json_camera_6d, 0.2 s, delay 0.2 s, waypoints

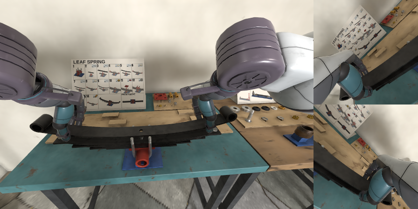R 161 54 407, 24 82 52, -8 -51 85, 39, tips 21 25 153, 30 84 155, 6 84 154. L -265 72 377, -24 84 49, 8 52 -85, 39, tips 21 -25 153, 29 -84 154, 6 -85 154. Base. Head -4 31. Camera 403, 0 -86 -52
{"right": {"position": [0.161, 0.054, 0.407], "rotation": [-0.968, 0.243, 0.054, -0.081, -0.514, 0.854], "gripper": 0.039, "thumb": [0.021, 0.025, 0.153], "index": [0.030, 0.084, 0.155], "middle": [0.006, 0.084, 0.154]}, "left": {"position": [-0.265, 0.072, 0.377], "rotation": [0.968, 0.163, 0.193, 0.083, 0.518, -0.851], "gripper": 0.039, "thumb": [0.021, -0.025, 0.153], "index": [0.029, -0.084, 0.154], "middle": [0.006, -0.085, 0.154]}, "base": [0.000, 0.000, 0.000], "head": [-0.070, 0.542]}

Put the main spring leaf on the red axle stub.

{"right": {"position": [0.160, 0.061, 0.411], "rotation": [-0.969, 0.243, 0.054, -0.081, -0.513, 0.854], "gripper": 0.024, "thumb": [0.024, 0.055, 0.145], "index": [0.029, 0.063, 0.148], "middle": [0.007, 0.074, 0.150]}, "left": {"position": [-0.264, 0.078, 0.380], "rotation": [0.968, 0.163, 0.192, 0.082, 0.519, -0.851], "gripper": 0.025, "thumb": [0.024, -0.056, 0.145], "index": [0.029, -0.064, 0.148], "middle": [0.007, -0.074, 0.150]}, "base": [0.000, 0.000, 0.000], "head": [-0.069, 0.542]}
